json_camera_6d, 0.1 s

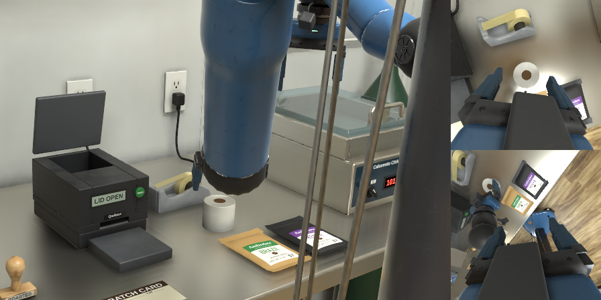R 156 -122 1301, -7 95 31, 99 9 -7, 94. L -12 68 1458, -16 67 73, 97 -1 23, 94. Camera 620, 7 -95 -31
{"right": {"position": [0.156, -0.122, 1.301], "rotation": [0.099, -0.299, 0.949, 0.993, 0.093, -0.074], "gripper": 0.094}, "left": {"position": [-0.012, 0.068, 1.458], "rotation": [-0.156, -0.746, 0.647, 0.974, -0.008, 0.226], "gripper": 0.094}}

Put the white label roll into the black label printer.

{"right": {"position": [0.157, -0.122, 1.301], "rotation": [0.099, -0.299, 0.949, 0.993, 0.094, -0.074], "gripper": 0.094}, "left": {"position": [-0.011, 0.072, 1.461], "rotation": [-0.156, -0.746, 0.648, 0.974, -0.007, 0.226], "gripper": 0.094}}
